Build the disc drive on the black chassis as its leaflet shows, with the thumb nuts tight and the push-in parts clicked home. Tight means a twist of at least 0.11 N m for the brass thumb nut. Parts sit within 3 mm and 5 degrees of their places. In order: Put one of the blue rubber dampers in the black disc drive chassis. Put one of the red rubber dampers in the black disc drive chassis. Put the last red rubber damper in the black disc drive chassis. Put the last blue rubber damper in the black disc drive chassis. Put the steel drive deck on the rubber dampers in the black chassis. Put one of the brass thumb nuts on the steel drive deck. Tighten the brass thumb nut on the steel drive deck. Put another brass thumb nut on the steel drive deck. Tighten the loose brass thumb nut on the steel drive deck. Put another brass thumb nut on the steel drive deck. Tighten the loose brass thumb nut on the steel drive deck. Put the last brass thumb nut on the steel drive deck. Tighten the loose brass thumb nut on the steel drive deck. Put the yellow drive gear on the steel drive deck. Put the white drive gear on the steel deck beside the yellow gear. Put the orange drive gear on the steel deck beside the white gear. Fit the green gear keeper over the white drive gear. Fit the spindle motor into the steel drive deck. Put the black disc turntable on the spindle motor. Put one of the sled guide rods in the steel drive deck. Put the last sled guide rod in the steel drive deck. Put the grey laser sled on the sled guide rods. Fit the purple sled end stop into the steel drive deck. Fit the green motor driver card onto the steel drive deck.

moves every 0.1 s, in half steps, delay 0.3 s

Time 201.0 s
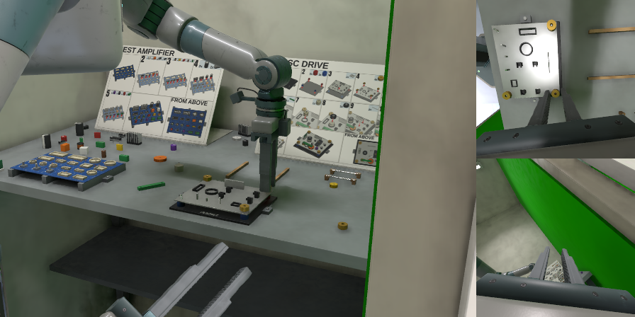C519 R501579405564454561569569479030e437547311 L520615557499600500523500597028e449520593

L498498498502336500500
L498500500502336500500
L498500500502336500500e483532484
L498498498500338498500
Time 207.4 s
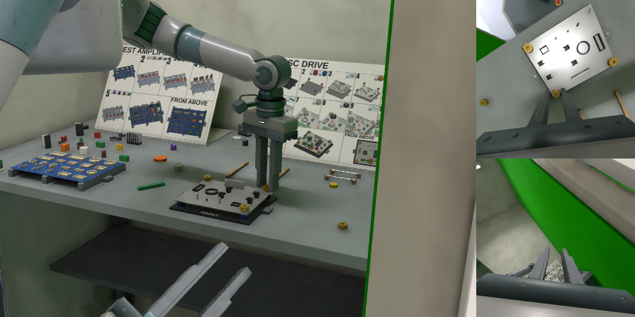C519 R501579405564454561569569479030e437547311 L520615557499600500417499556028e445526590

L498498498502372500472e489526485
L498498500502444500500
L498498500500524498500
L500498500500594498500
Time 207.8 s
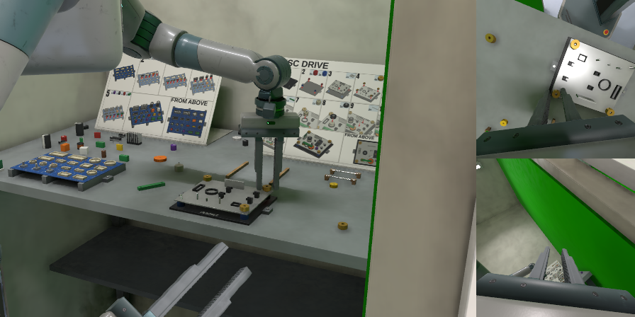C519 R501579405564454561569569479030e437547311 L520615557499600500401499485028e443531588

L500498500500636498500
L500498500500654500500
L500498500498662500500e519464518
L500498500498664500500
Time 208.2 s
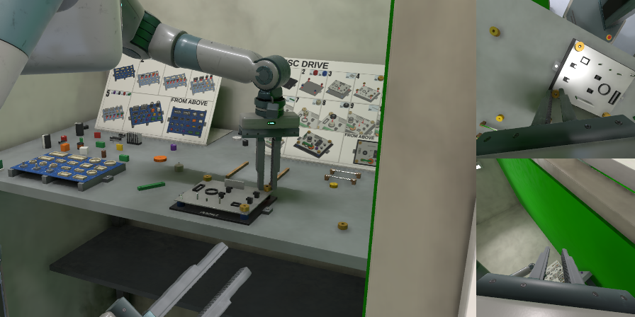C519 R501579405564454561569569479030e437547311 L519615557499600500400499493019e443531588

L500498500498666500500
L500498500500666498500
L500498500500666498500e517466514
L500498500500664498500
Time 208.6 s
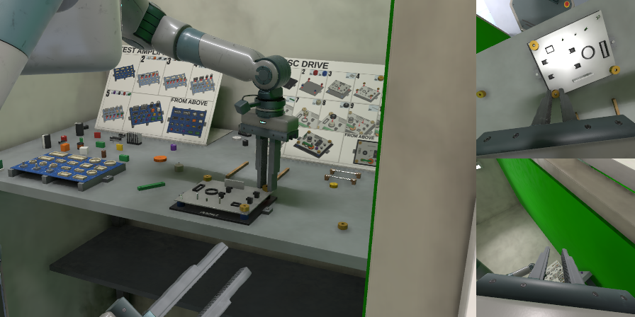C519 R501579405564454561569569479030e437547311 L519615557499600500439500579019e446525591

L500498498500664500500
L500498498498664500500
L500498498498666500500
L500498498498666500500
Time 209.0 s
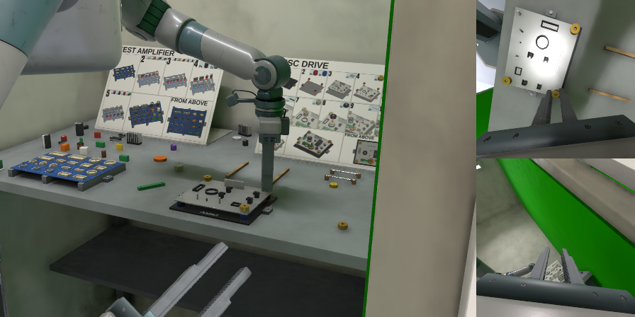C519 R501579405564454561569569479030e437547311 L519615557499600500513500599019e448521592

L500498498498666498500e517468510
L500498498500664498500
L500498498500664498500
L500498498500662500500
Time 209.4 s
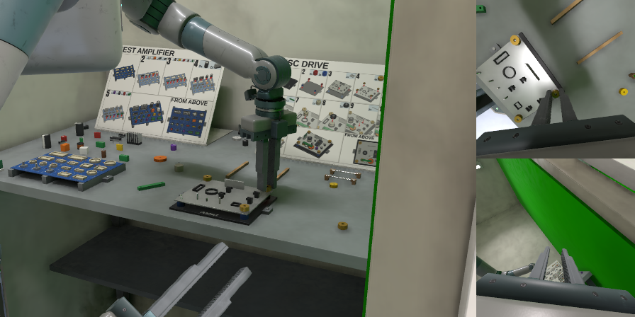C519 R501579405564454561569569479030e437547311 L519616557499600500585501552019e450517594

L500498498498660500500
L500498498498658500500
L500496498498658500500
L500496498498658498500e520472504
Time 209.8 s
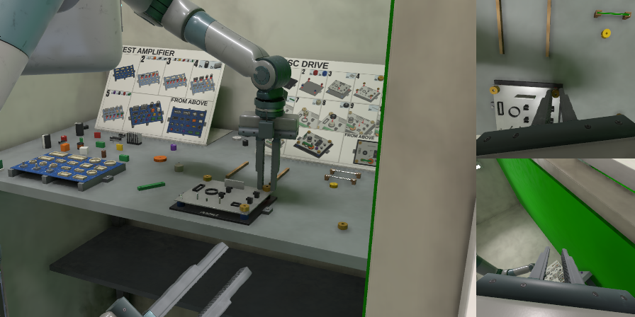C519 R501579405564454561569569479030e437547311 L519616557499600500590501457019e454512595

L500496498498656498500
L500496498498650498500
L500496498500638500500
L500496498500604500500
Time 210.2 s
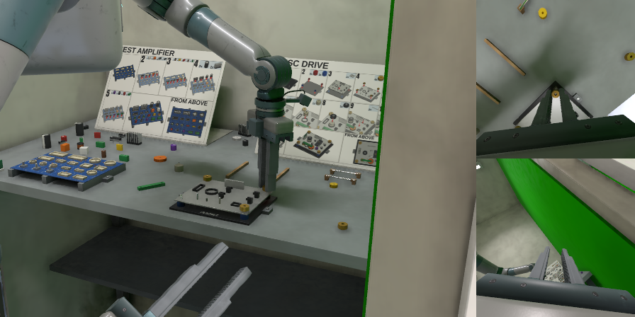C519 R501579405564454561569569479030e437547311 L520616557499600500527500404019e456508596

L500496498500562500500
hold
hold
hold
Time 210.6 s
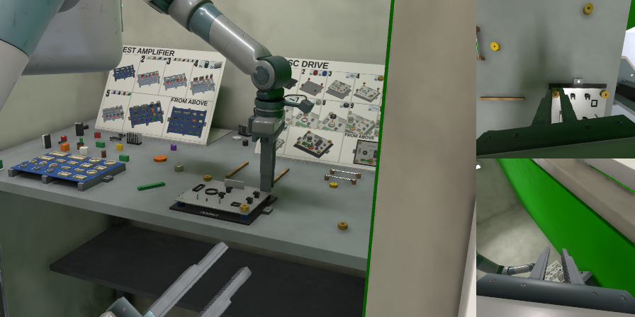C519 R501579405564454561569569479030e437547311 L520616557499600500468500405019e458505596

hold
L500496500500462500515
L500496500500424500509
L500496500500384498500
L496500500500362500500e484520499
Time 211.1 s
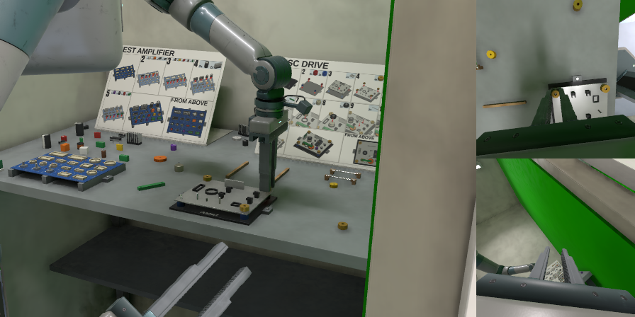C519 R501579405564454561569569479030e437547311 L520616557499600500461500408019e459505596

L496500498500350500500
L496500498500344500500
L498498500502344500500
L498498500502344500500
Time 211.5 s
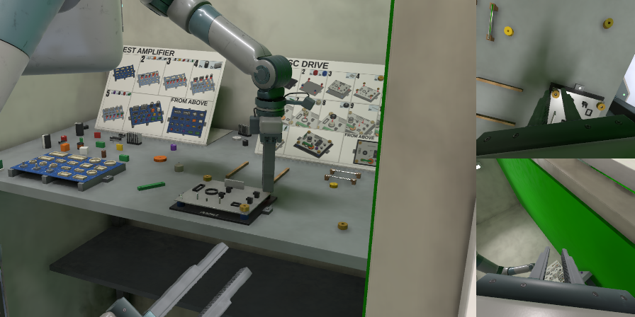C519 R501579405564454561569569479030e437547311 L520615557499600500519500402028e456508596

L498498500502342500500e486524495
L500498500502338500500
L498498498502336500500
L498498498502336500500
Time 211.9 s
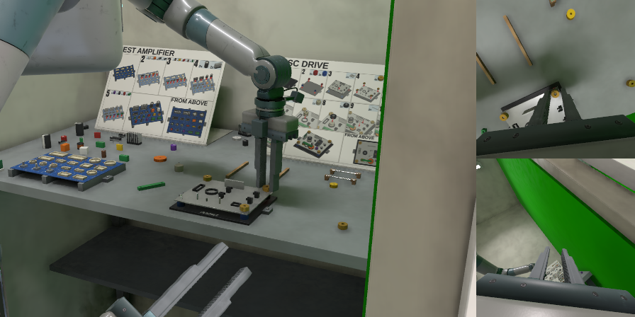C519 R501579405564454561569569479030e437547311 L520615557499600500586500450028e453512595

L498498498502336500500e487524493
L498498500502336500500
L500498500500336500500
L500498500500336500500
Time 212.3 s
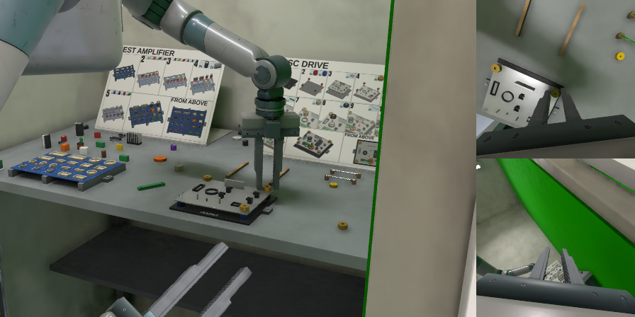C519 R501579405564454561569569479030e437547311 L520615557499600500597501524028e451515594

L498500498500336500500
L498500498502336500500e487526491
L498498498502334500500
L498498498502334500500
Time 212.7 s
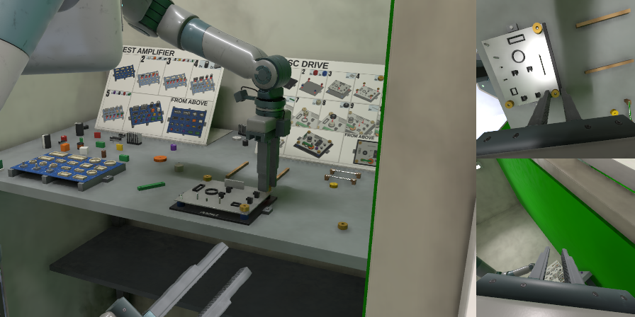C519 R501579405564454561569569479030e437547311 L520615557499600500542501591028e449519593

L498498498500334500500
L498498500502336500500
L500498500502336500500e485530487
L498498500502336500500
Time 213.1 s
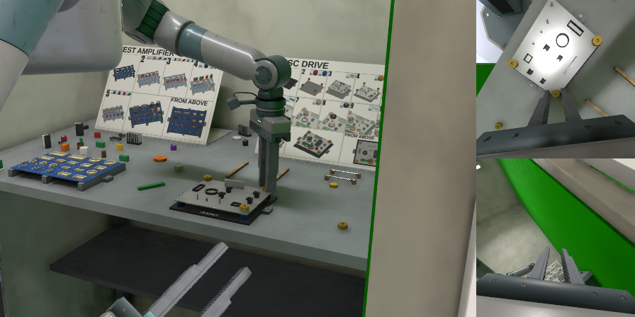C519 R501579405564454561569569479030e437547311 L520615557499600500455500590028e447523591

L498500498500344500500
L498498500502358500472
L498498500500420498500
L498498500500498498500
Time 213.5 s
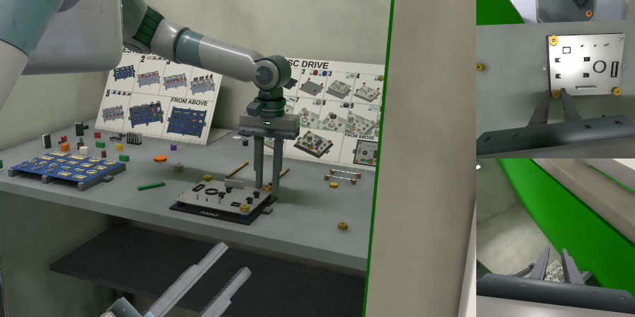C519 R501579405564454561569569479030e437547311 L520615557499600500401499510028e444530588

L500498500500574498500e509480511
L500498500500622500500
L500498500500646500500
L500498500500656500500
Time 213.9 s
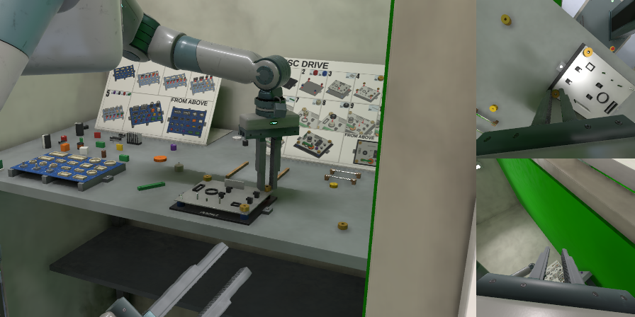C519 R501579405564454561569569479030e437547311 L519615557499600499404499472019e442531588

L500498500500658500500e517466516
L500498500500660498500
L500498500500660498500
L500498500498660500500
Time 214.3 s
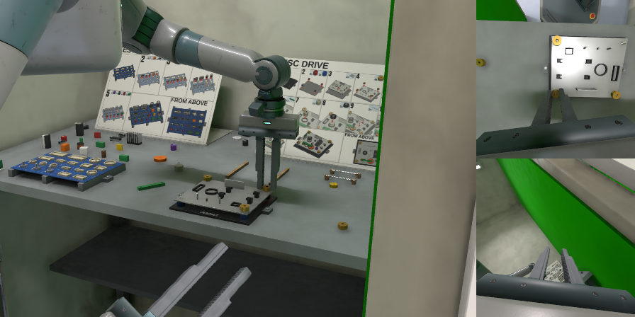C519 R501579405564454561569569479030e437547311 L519615557499600500411499546019e445527590

L500498498500660500500
L500498498500658500500e519468512
L500498498500658498500
L500498498498660500500
